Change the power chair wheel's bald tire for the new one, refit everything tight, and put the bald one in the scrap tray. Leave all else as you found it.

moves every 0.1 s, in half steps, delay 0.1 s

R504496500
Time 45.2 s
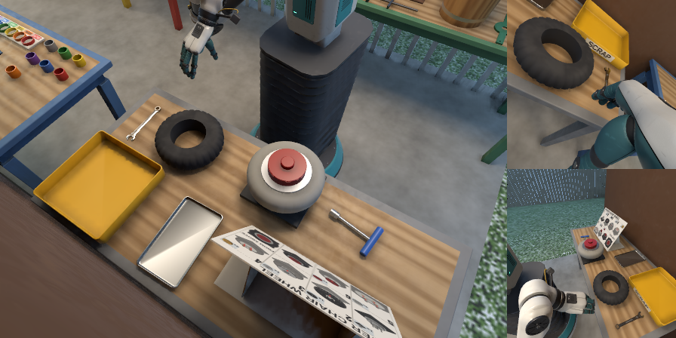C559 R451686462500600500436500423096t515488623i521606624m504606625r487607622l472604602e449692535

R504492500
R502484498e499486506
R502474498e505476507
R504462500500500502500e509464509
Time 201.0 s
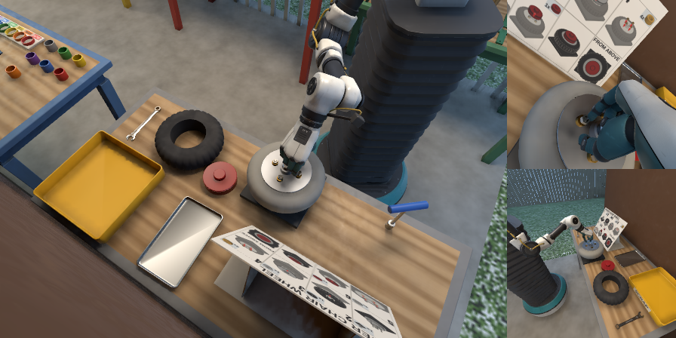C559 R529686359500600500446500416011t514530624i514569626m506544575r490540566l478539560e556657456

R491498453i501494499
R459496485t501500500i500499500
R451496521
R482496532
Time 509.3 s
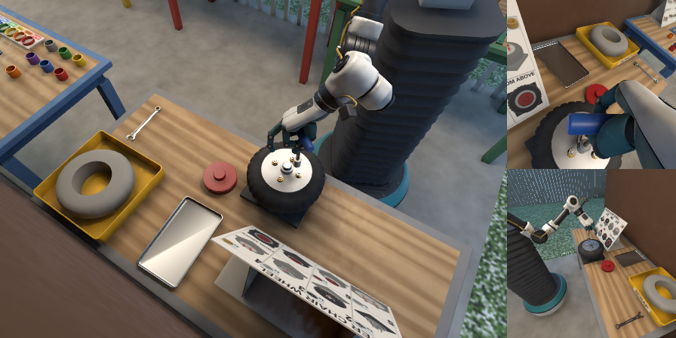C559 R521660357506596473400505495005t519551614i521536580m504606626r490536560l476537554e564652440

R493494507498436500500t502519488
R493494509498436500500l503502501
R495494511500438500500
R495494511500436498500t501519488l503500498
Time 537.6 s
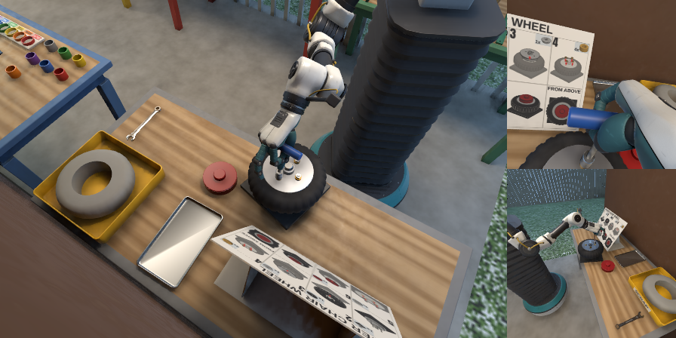C559 R512667350508591458417483446003t519556614i520543581m504606626r494533556l478538555e551653458

R498494504500536502500l498501497
R498492504500538502500t501515490l500500497
R496492504500538500500t501516490l502499497
R495494506500540500500t501517489l505498498
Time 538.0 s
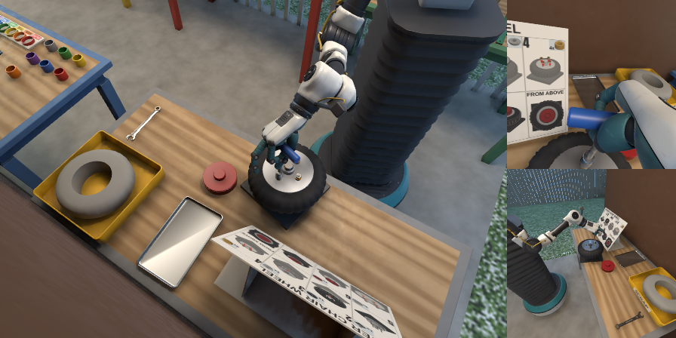C559 R510667351496590457405483473003t520556614i520543581m504606626r494533556l476538553e558655452

R495494506502540502500
R497494508502538502500t502517489l504500502
R497492508502538502500l502501503
R499492508502540502500
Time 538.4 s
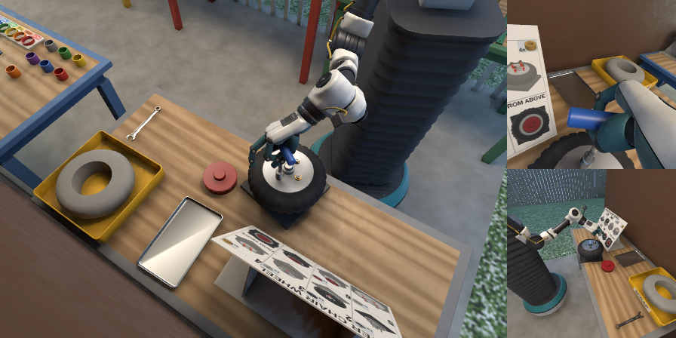C559 R509667351486590460402483496003t520556614i520543581m504606626r494533556l479538556e565655445

R499492508500540502500l500501500
R499492508500540500500t501517489l499500497
R499492508500542500500l498500495
R499492508502542502500
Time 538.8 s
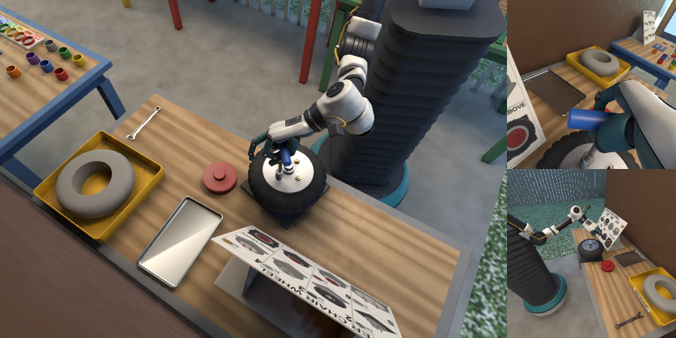C559 R508667352476590465404483523003t519556614i520543581m504606626r494533556l477539556e569652437

R499492508502540502500
R501492508500540500500t502517489l505498499
R501492508500542500500
R501494508502542502500l506497498
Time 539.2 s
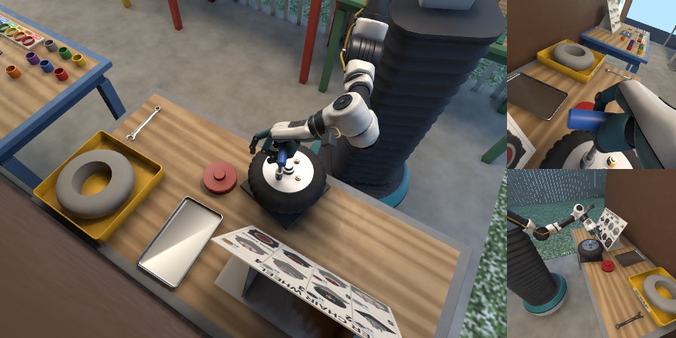C559 R507667353467590472414483548003t519556614i520543581m504606626r494533556l478537556e571647429

R503494508502542502500l505498497
R503494508500544500500l502499496
R503494508500542500500l499500495
R503494506500528500500
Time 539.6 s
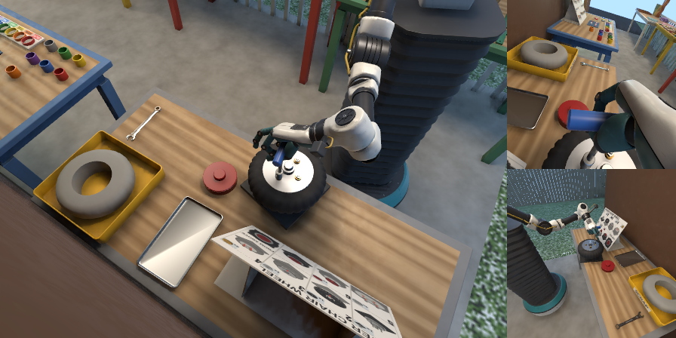C559 R506667355461590482429483568003t519556615i520542581m504606626r494533556l480537555e572641420

hold
hold
R504492502502496500500
R506492501502486502500
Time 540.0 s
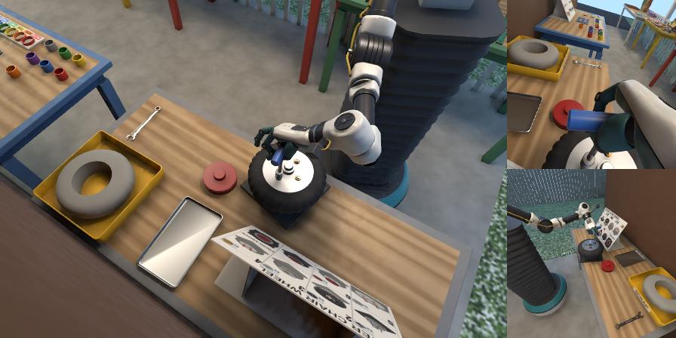C559 R506667355461590481428483567003t520556614i520543582m504606626r494533555l478537554e572641421

R506490503500490502500
hold
R502486504t503517489l501501502
R502480502i499497500l501502504
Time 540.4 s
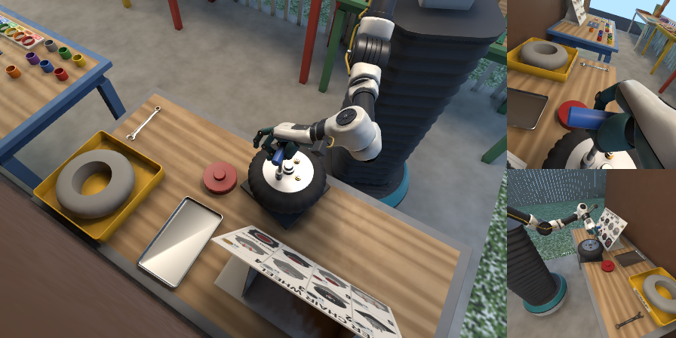C559 R506667355461590479426483564003t520557614i520544582m504606626r495533555l477537554e572643423

R502474502t502518488
R502470502502498500500l502502502
R504476498502478498500i499497500l502501499
R507492495502454498500t501518488l503500496
